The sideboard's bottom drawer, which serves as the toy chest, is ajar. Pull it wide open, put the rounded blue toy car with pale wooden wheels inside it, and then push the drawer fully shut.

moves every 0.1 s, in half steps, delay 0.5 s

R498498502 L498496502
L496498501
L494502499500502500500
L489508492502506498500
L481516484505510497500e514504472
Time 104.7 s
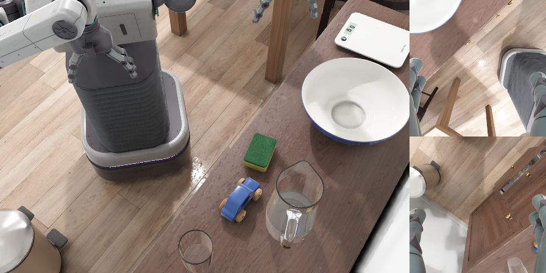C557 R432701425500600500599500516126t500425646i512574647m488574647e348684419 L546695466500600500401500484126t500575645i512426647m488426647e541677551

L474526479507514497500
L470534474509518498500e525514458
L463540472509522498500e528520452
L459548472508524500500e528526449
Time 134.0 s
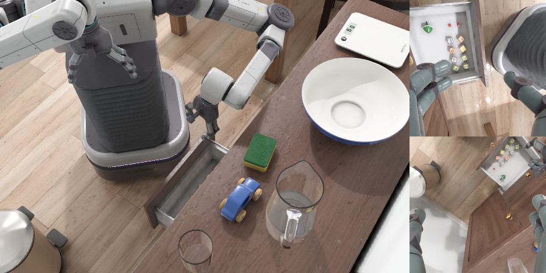C557 R432700425500600500599500516126t500425646i512574647m488574647e348683419 L488791450475597505431479569064t500541645i512460646m488460647e550753527

L515440529498496487500e513456505
L509444528500496490500e514456503
L507448528500498490500e512456502
L505456525500500490500e510460502
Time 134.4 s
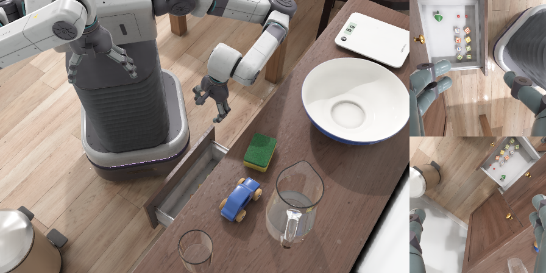C557 R432701424500600500599500516126t500425646i512574647m488574647e348684419 L495777454480598503425483564064t500541645i512460646m488460647e552748530

L501460525500500492500e508464500
L500464522500500492500
L499470518500500492500e507472497
L499474516500500492500
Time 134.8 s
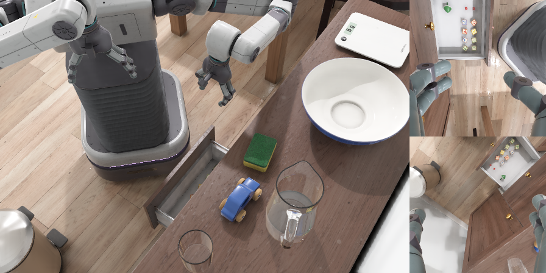C557 R432701424500600500599500516126t500425646i512574647m488574647e348684419 L499765460488599501422490561064t500541645i512460646m488460647e554741532

L499478516501500494500
L497484514501500496500e504480499
L498486510
L499490506500500498500
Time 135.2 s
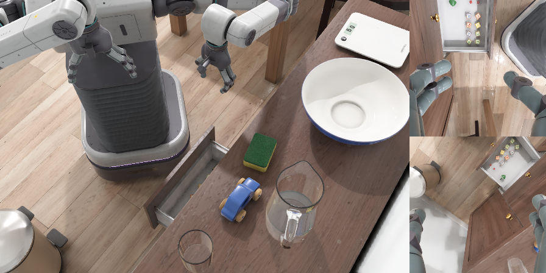C557 R432701425500600500599500516126t500425646i512574647m488574647e348684419 L500756465494600500421495561064t500541645i512460646m488460647e556735533

hold
L497496504
hold
hold
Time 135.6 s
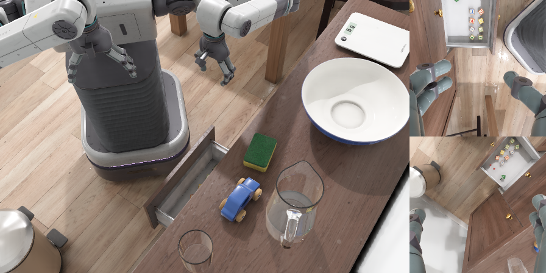C557 R432701425500600500599500516126t500425646i512574647m488574647e348684419 L500752468499600500421499561064t500541645i512460646m488460647e556731533

hold
L496484489498500498500
L495470473
L495452454498500498500
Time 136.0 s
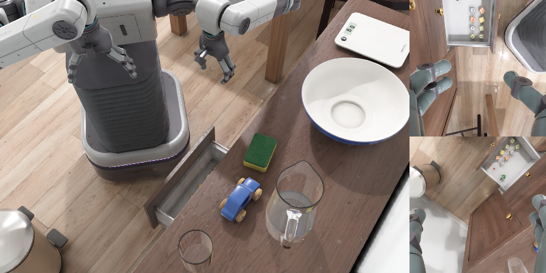C557 R432701425500600500599500516126t500425646i512574647m488574647e348684419 L500751468500600500421499561064t500541645i512460646m488460647e556730533

L498442438496500497500
L495438430495500495500
L494444427
L497448424495500495500
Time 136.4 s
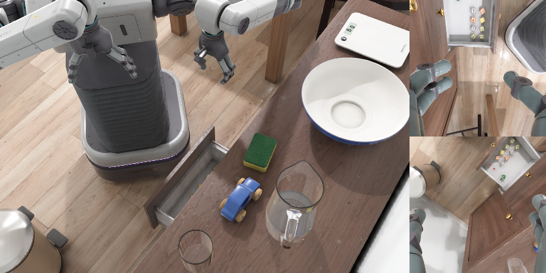C557 R432701425500600500599500516126t500425646i512574647m488574647e348684419 L500749467501600500421500561064t500541645i512460646m488460647e557729532

L501456421495500495500
L502462417495500495500
L505468413495500495500
L506472416495500495500
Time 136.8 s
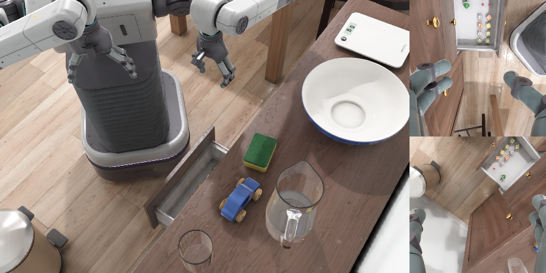C557 R432701424500600500599500516126t500425646i512574647m488574647e348684419 L499738453503600498421504561064t500541645i512460646m488460647e558709522

L506472416493500495500e472454444
L502474415493500495500
L498478416495500495500
L502482417495500495500
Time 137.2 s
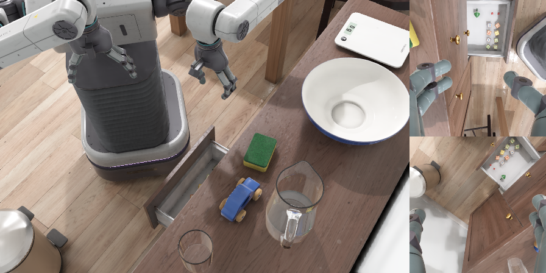C557 R432701424500600500599500516126t500425646i512574647m488574647e348684419 L500730435507600496421508561064t500541645i512460646m488460647e554691511

L506484416493500495500
L510490416493500495500
L509496414493500493500e462490435
L509500410493502493500
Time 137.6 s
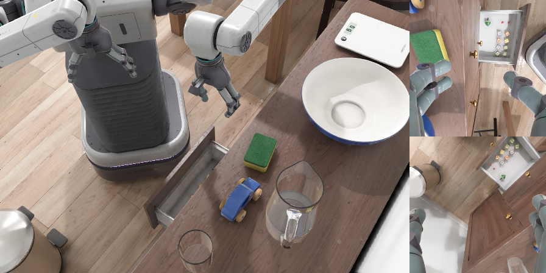C557 R432700425500600500599500516126t500425646i512574647m488574647e348683419 L502724416510599493421513560064t500541645i512460646m488460647e548679500

L512504409493502493500
L514506409493500493500
L514514419493500493500
L513524433
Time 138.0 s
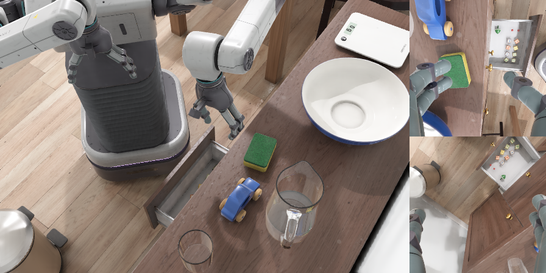C557 R432701425500600500599500516126t500425646i512574647m488574647e348683419 L504722395515598489422518560064t500541645i512460646m488460647e538672485

L513532454
L512532472e492528470
L507526487
L503514496
